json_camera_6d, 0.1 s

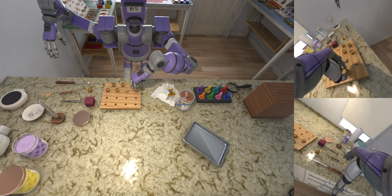R -509 -284 775, -3 58 81, -7 81 -58, 96, tips 15 -12 123, 21 106 124, 4 106 125, -13 107 122. L -56 -75 816, -4 58 81, 97 -17 16, 14, tips 15 -32 124, 24 -61 125, 6 -61 125, -10 -41 57. Base. Camera 694, 4 -58 -82
{"right": {"position": [-0.509, -0.284, 0.775], "rotation": [0.997, 0.074, -0.012, -0.067, 0.811, -0.581], "gripper": 0.096, "thumb": [0.015, -0.012, 0.123], "index": [0.021, 0.106, 0.124], "middle": [0.004, 0.106, 0.125], "ring": [-0.013, 0.107, 0.122]}, "left": {"position": [-0.056, -0.075, 0.816], "rotation": [-0.230, -0.798, 0.557, 0.972, -0.167, 0.163], "gripper": 0.014, "thumb": [0.015, -0.032, 0.124], "index": [0.024, -0.061, 0.125], "middle": [0.006, -0.061, 0.125], "ring": [-0.010, -0.041, 0.057]}, "base": [0.000, 0.000, 0.000]}

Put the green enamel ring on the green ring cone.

{"right": {"position": [-0.509, -0.285, 0.775], "rotation": [0.997, 0.075, -0.011, -0.067, 0.811, -0.581], "gripper": 0.096, "thumb": [0.015, -0.012, 0.123], "index": [0.021, 0.106, 0.124], "middle": [0.004, 0.106, 0.125], "ring": [-0.013, 0.107, 0.122]}, "left": {"position": [-0.009, -0.094, 0.802], "rotation": [-0.366, -0.766, 0.528, 0.930, -0.279, 0.240], "gripper": 0.000, "thumb": [0.017, -0.043, 0.121], "index": [0.023, -0.055, 0.124], "middle": [0.006, -0.057, 0.123], "ring": [-0.010, -0.041, 0.057]}, "base": [0.000, 0.000, 0.000]}
